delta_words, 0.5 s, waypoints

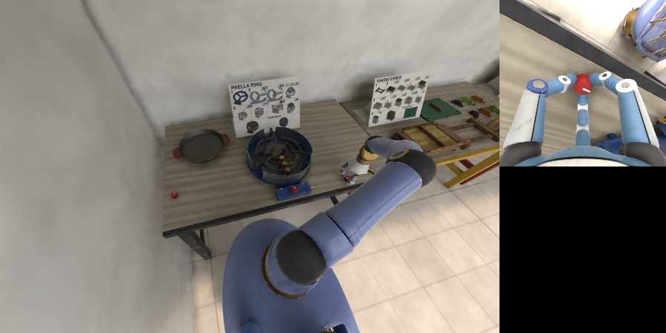R 508 792 505, 0 100 0, -98 0 -21, 24, tips 0 -19 146, 17 10 146, -18 11 146. Base. Camera 809, 0 81 59, 100 0 0

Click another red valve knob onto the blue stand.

R left 42 up 32 near 23 cw 11 close 15t500513495i484492492m517490491
